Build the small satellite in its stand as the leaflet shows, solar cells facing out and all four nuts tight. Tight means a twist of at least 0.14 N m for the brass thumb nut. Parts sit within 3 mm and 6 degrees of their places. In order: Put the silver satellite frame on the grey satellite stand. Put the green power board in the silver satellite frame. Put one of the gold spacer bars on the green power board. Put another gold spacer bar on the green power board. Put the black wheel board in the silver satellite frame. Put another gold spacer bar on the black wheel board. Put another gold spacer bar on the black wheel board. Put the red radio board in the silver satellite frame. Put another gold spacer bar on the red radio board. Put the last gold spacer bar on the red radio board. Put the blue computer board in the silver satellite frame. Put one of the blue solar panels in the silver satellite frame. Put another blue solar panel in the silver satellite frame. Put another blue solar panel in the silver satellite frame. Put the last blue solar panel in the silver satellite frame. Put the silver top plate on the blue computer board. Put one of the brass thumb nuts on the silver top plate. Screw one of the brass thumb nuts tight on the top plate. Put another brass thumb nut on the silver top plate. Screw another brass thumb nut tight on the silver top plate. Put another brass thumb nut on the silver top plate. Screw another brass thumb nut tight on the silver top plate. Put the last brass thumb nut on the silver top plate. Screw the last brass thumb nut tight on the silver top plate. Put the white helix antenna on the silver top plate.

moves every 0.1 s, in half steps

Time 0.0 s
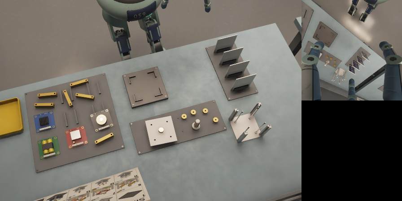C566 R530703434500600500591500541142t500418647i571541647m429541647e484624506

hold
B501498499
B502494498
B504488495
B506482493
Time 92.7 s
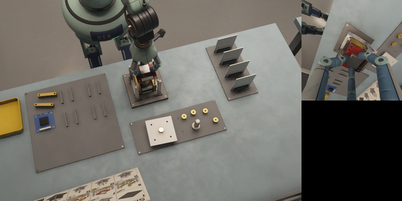C566 R494750394500600497528497404029t500485645i523513646m477513647e460630452

R500512498
R500500500
hold
Rt500506497
hold
hold
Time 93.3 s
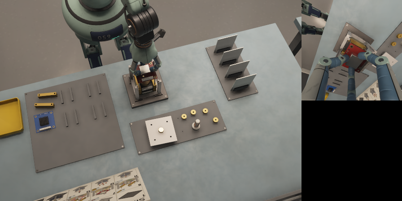C566 R494750394500600497528497404029t500484645i523513646m477512646e460630452

Ri480496492m521495491
hold
R498496500t500506498
R498494500
hold
R500498500
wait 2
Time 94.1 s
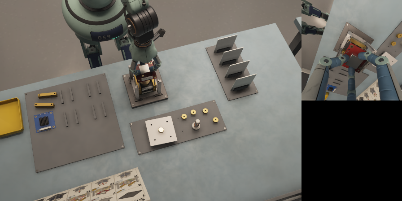C566 R494749394500600497528497404029t500485645i523513646m477513646e460630453

hold
R500498502t500505498
R499496504498498500500m521496491
R500500502
R500506502
R500510500
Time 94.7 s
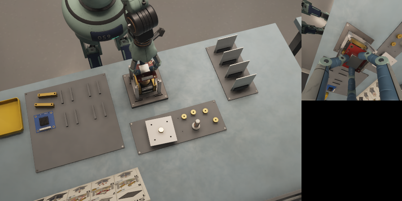C566 R494750395500600496529496404030t500485645i523513646m477513646e460629453

R500512500
R500512500
R500512500i479496492
R500512500t500504498
R500510500
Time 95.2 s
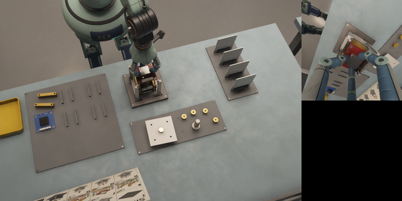C566 R494753395500600496529496404030t500485645i523513646m477513646e461630451

R500510498
R498512498
R498512498
R500512500
R500510500
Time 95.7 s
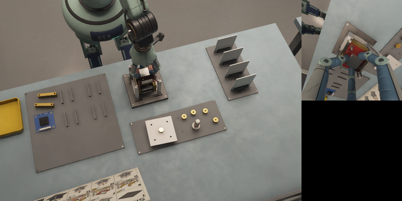C566 R494756395500600496529496404030t500484645i523513646m477513646e462631449

R500510498
R500510500
R502512500
R502512500
R500510500
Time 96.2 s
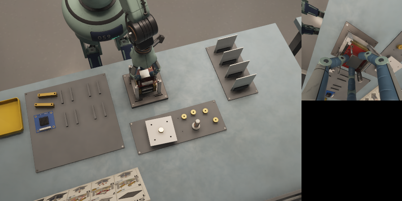C566 R494759395500600496529496404030t500484645i523513646m477513646e463632447

R500512500
R500512500
R500512500
R500512498
R500512498
